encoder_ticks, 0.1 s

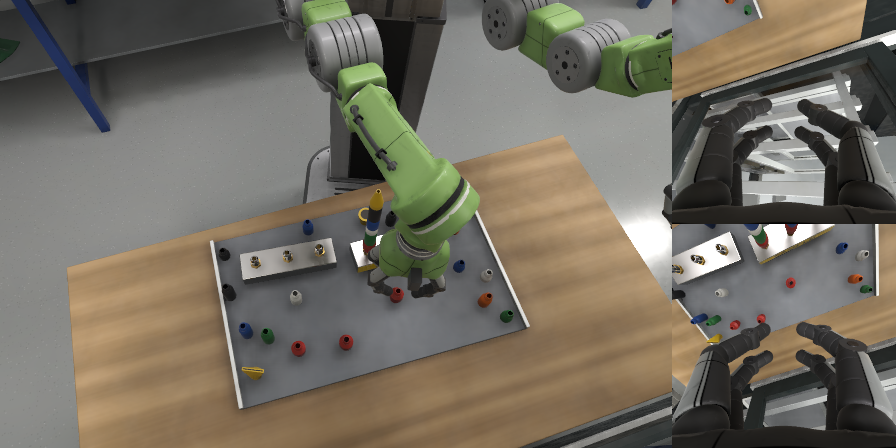R joints -23 51 42 16 126 140 59, 634 36 278, 0 0 -100, 0 100 0, 28, tips 18 -22 147, 18 22 146, -18 22 146, -18 -22 146. L joints 29 21 74 49 85 -158 -39, 589 409 425, 50 -1 -87, 0 100 -1, 28, tips 18 22 146, 18 -21 147, -18 -21 147, -18 21 147. Torso joints 762. Base. Camera 902 -56 992, -45 -2 -89, -8 100 1
1789,2624,2530,2231,3479,3644,2714,28,18,-22,147,18,22,146,-18,22,146,-18,-22,146,2378,2287,2886,2610,3017,247,1601,28,18,22,146,18,-21,147,-18,-21,147,-18,21,147,762,0,0,2048

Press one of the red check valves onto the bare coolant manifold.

1790,2623,2531,2232,3479,3644,2714,28,18,-22,146,18,22,146,-18,22,146,-18,-22,146,2377,2287,2886,2610,3016,247,1601,28,18,22,146,18,-22,147,-18,-22,147,-18,22,147,762,0,0,2048
